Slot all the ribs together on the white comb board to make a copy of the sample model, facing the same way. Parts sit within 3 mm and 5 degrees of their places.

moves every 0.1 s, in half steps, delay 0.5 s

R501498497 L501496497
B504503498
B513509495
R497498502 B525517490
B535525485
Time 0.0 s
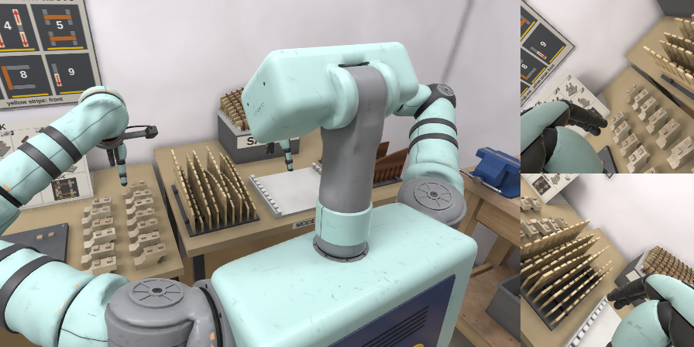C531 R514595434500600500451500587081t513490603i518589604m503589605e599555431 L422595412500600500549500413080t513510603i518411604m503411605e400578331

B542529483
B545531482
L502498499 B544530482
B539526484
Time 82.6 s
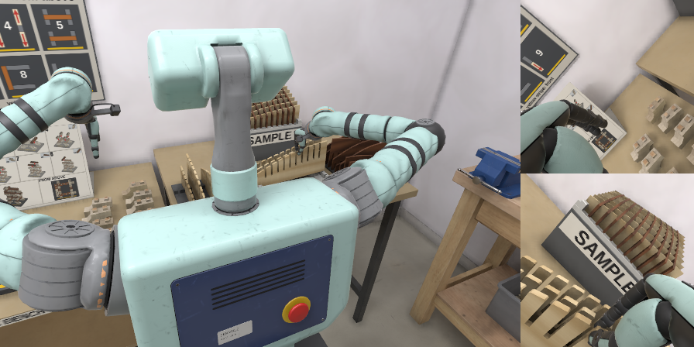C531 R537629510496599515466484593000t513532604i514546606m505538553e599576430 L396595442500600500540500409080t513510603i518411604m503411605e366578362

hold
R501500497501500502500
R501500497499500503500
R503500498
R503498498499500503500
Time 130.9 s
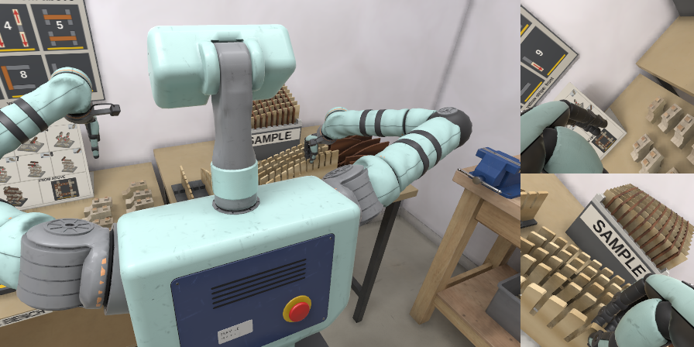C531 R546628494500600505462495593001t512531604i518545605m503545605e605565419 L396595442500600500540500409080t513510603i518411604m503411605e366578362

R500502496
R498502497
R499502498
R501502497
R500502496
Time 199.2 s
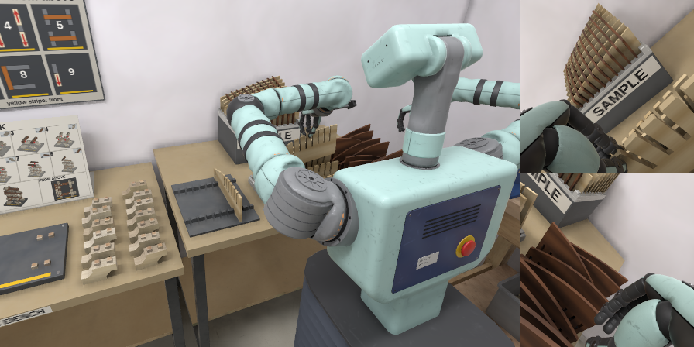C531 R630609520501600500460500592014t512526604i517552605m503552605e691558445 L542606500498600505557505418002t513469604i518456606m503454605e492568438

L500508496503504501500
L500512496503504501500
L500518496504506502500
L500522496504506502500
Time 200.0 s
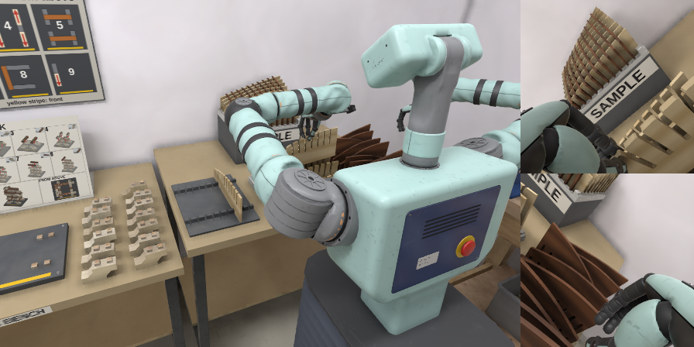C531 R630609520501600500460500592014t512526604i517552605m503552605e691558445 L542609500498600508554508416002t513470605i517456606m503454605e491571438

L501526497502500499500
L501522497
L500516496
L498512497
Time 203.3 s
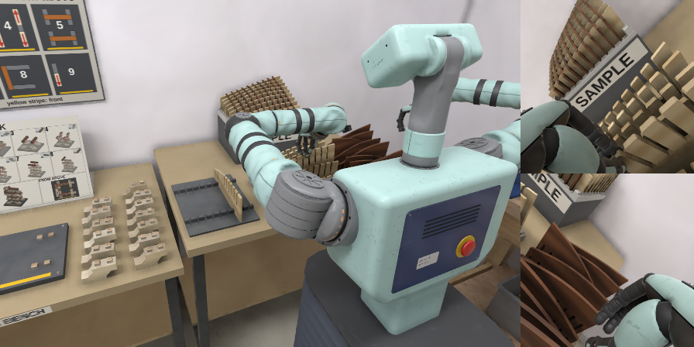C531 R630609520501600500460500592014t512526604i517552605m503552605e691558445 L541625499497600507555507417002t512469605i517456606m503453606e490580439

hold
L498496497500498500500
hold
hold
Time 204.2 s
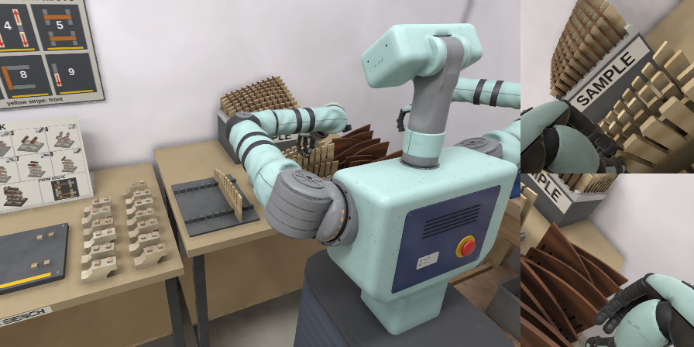C531 R630609520501600500460500592014t512526604i517552605m503552605e691558445 L541625499497600507556507418002t512469605i517456606m503453606e491580439

L499502498
L499504498
L498504497
L498502497
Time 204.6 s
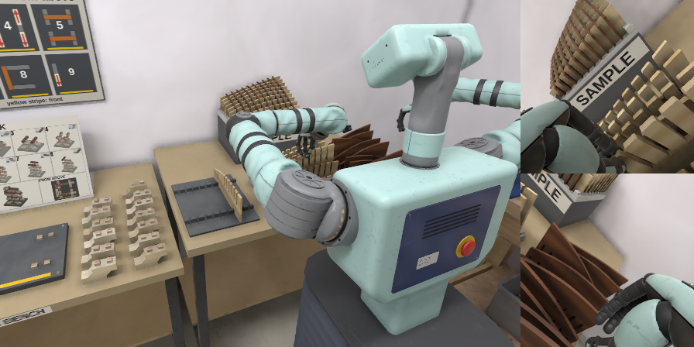C531 R630609520501600500460500592014t512526604i517552605m503552605e691558445 L541625499497600507556507418002t512469605i517456606m503453606e491580439

L500502496
L500504496
L498504497
L498502497502500499500
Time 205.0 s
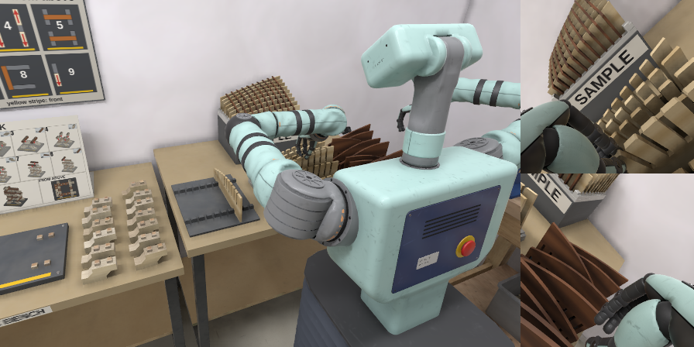C531 R630609520501600500460500592014t512526604i517552605m503552605e691558445 L541627500497600507556507418002t512469605i517456606m503453606e491581439

L500500496
hold
hold
L499496498
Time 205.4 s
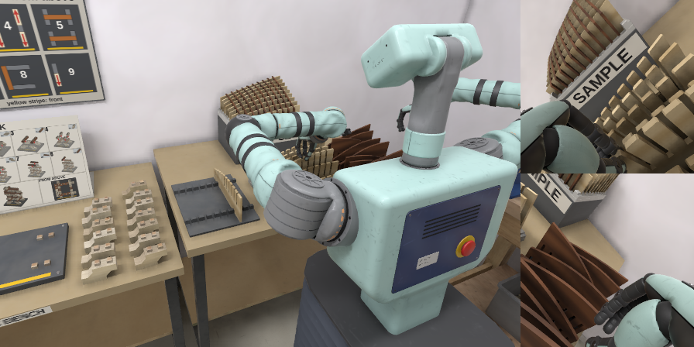C531 R630609520501600500460500592014t512526604i517552605m503552605e691558445 L541628499497600507556507418002t512469605i517456606m503453606e491582439

hold
hold
L498492497t503490497i500504498m500503499
L499488498
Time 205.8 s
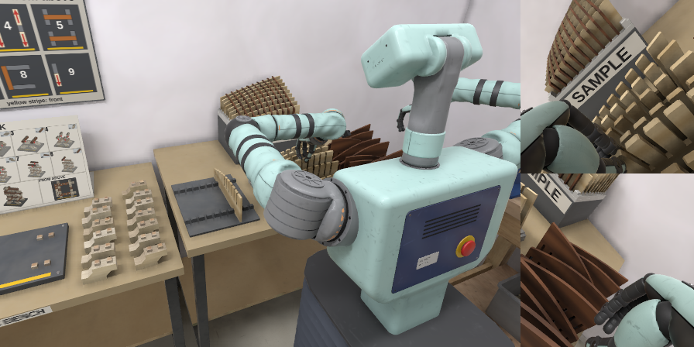C531 R630609520501600500460500592014t512526604i517552605m503552605e691558445 L541629499497600508556508418002t512469605i517456606m503453606e491582439

L501490497
L502492499
L502494499
L503496498
L503496498501502502500
L503496498
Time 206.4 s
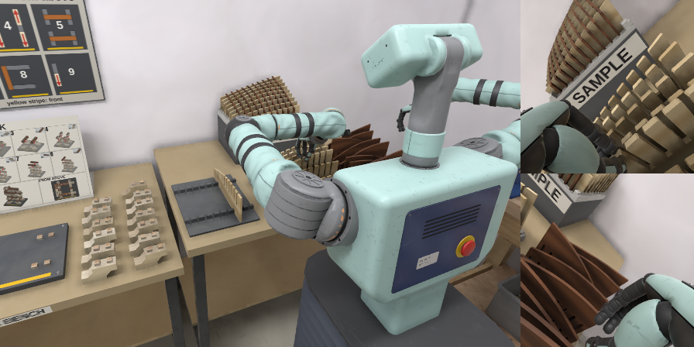C531 R630609520501600500460500592014t512526604i517552605m503552605e691558445 L541628500498600508556508418001t513469605i517456606m503454606e491582439

L504496500502502499500
L504496500
hold
L501498497
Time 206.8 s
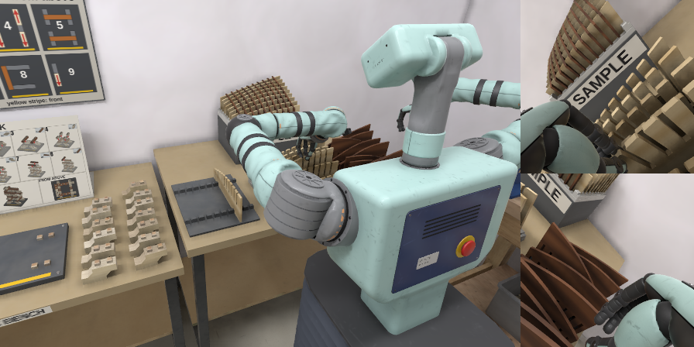C531 R630609520501600500460500592014t512526604i517552605m503552605e691558445 L542627500498600508556508418001t513469605i517456606m503454606e491581439

L501498497
hold
L501496497
hold
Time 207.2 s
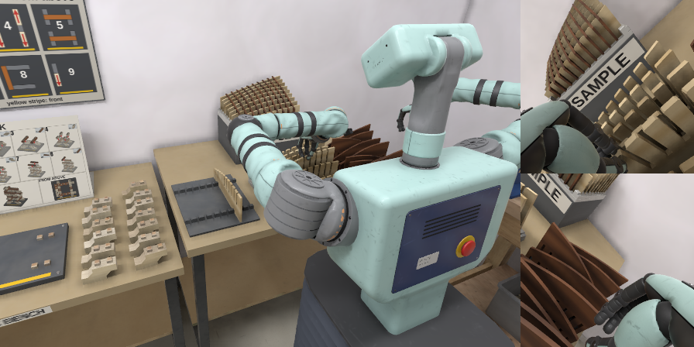C531 R630609520501600500460500592014t512526604i517552605m503552605e691558445 L543627500497600508555508417001t513469605i517456606m503454606e492582440

Lt501490496i500504498
hold
hold
hold
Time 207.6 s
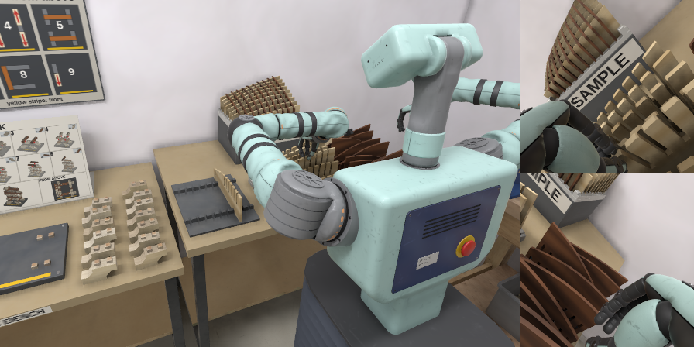C531 R630609520501600500460500592014t512526604i517552605m503552605e691558445 L543628500497600508555508417001t513469605i517456606m503454606e492582440

L498496497500502500500
hold
L497496495500502500500
hold
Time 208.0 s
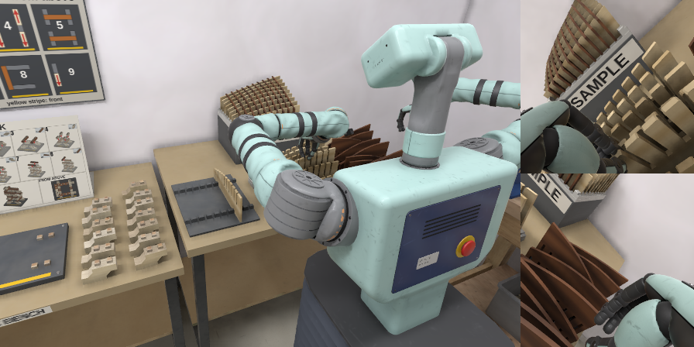C531 R630609520501600500460500592014t512526604i517552605m503552605e691558445 L544628500497600508555508417001t513469604i518456606m503454606e493582440

L498498497500502500500
hold
L498496497500502500500
L498496497500504500500
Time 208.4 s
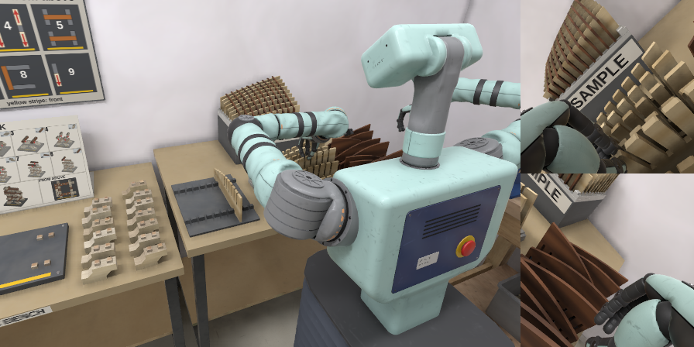C531 R630609520501600500460500592014t512526604i517552605m503552605e691558445 L543628500497600508554508416001t513470604i518456606m503454606e492582440

L498498497
L498498497
L498498497499502498500
hold
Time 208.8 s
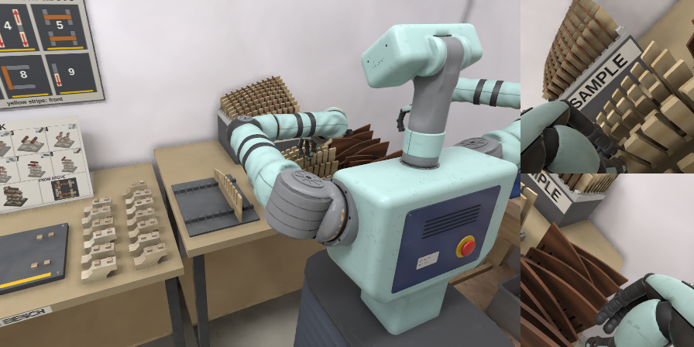C531 R630609520501600500460500592014t512526604i517552605m503552605e691558445 L543628500497600508553508416001t512469604i518456606m503454606e492582439

L499498498500502500500
hold
L500498496
Le498512501
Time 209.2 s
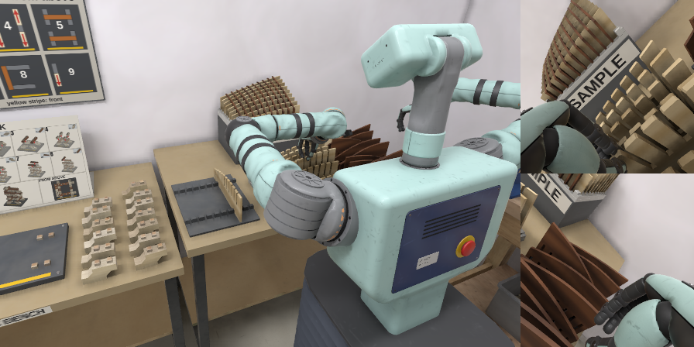C531 R630609520501600500460500592014t512526604i517552605m503552605e691558445 L543628500498600508552508415001t513469604i518456606m503454606e491583439

L498500497
L498500497
hold
hold
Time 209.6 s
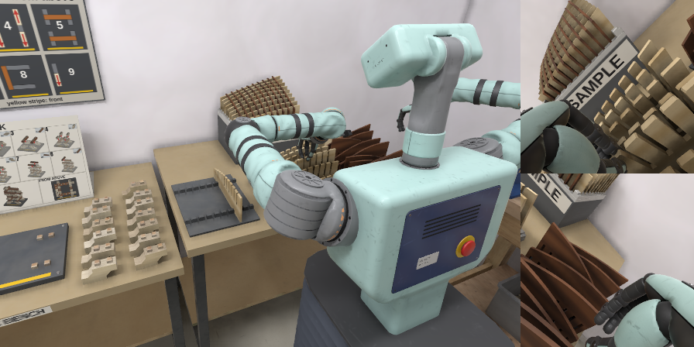C531 R630609520501600500460500592014t512526604i517552605m503552605e691558445 L543628500498600507551507414001t513469604i518456606m503454606e491583439

hold
L498498497
L495500496
L495500496503500501500
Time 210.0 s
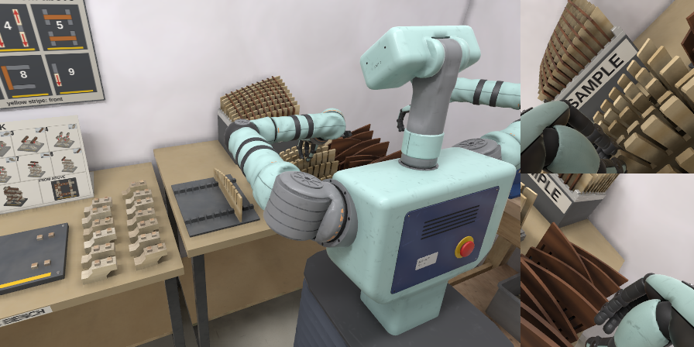C531 R630609520501600500460500592014t512526604i517552605m503552605e691559445 L543629500498600507551507414001t513469604i518456606m503454606e490585439

L495498496503498501500
L495500496
L498500497
L499502498
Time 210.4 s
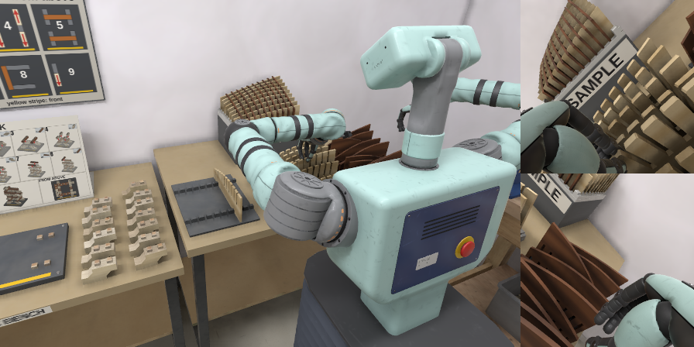C531 R630609520501600500460500592014t512526604i517552605m503552605e691559445 L543629500498600508551507414001t513469604i518456606m503454606e490585439

L499502498
L501502497
L501500497
L501500497499500503500
